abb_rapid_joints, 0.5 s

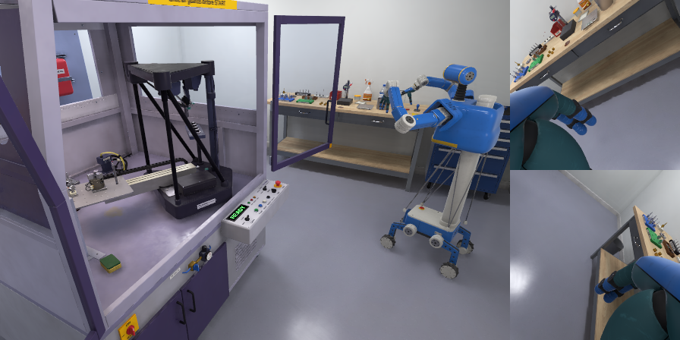R joints 80 84 -51 129 -100 84 -115, 497 -212 453, 0 1 -100, 100 0 0, 96, tips 15 -12 123, 21 106 124, 4 106 125. L joints 35 80 6 118 105 -90 1, 448 272 486, 0 0 -100, -70 72 0, 96, tips 15 9 124, 21 -103 125, 4 -102 125. Torso joints 630. Base. Camera -539 2557 1075, 65 -62 -43, -69 -72 -1
T_ROB_R: MoveAbsJ [79.8,84.5,-51.2,128.5,-99.9,83.6,-115.1], vmax, fine, tool0;
T_ROB_R: g_MoveTo 96.0;
T_ROB_R: Set_thumb [15.0,-11.9,123.1];
T_ROB_R: Set_index [21.2,105.6,124.3];
T_ROB_R: Set_middle [4.0,106.2,125.3];
T_ROB_L: MoveAbsJ [35.2,79.9,5.5,118.0,104.7,-89.7,0.5], vmax, fine, tool0;
T_ROB_L: g_MoveTo 96.0;
T_ROB_L: Set_thumb [15.1,8.8,124.1];
T_ROB_L: Set_index [21.5,-102.6,124.9];
T_ROB_L: Set_middle [3.7,-102.2,125.0];
Set_torso [630.5];
Set_base [0.0,0.0,0.0];

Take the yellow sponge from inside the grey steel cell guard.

T_ROB_R: MoveAbsJ [80.3,83.7,-51.3,128.5,-100.1,84.3,-114.7], vmax, fine, tool0;
T_ROB_L: MoveAbsJ [34.3,79.9,6.4,117.7,104.9,-89.7,-0.1], vmax, fine, tool0;
T_ROB_L: Set_thumb [15.1,8.2,124.7];
T_ROB_L: Set_index [21.4,-102.6,124.9];
T_ROB_L: Set_middle [3.8,-102.4,125.0];
Set_base [32.3,75.1,8.4];
